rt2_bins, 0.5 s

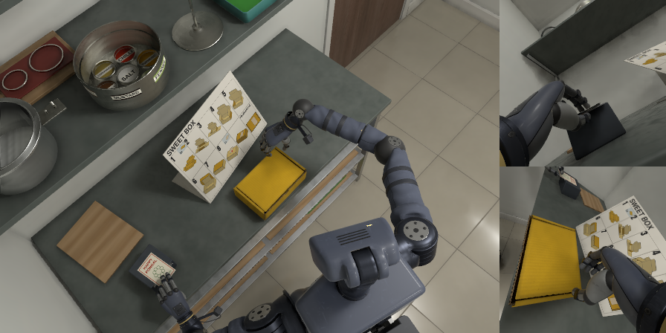R 632 -120 958, 0 0 -100, 20 98 0, 43, tips 14 18 124, 21 76 125, 4 76 126, -13 77 121, -27 79 109. L 427 443 895, 97 9 -25, -24 -3 -97, 6, tips 15 -36 124, 24 -57 126, 7 -56 126, -10 -40 66, -21 -39 60. Base. Camera -70 241 2392, 43 -15 -89, -48 -87 -9

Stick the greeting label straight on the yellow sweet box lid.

0 128 128 128 128 128 128 140 128 128 128 128 128 128 128 128 128 128 128 128 128 128 128 129 128 128 128 128 128 255 128 125 128 128 132 128 128 131 128 128 128 128 128 128 128 128 128 128
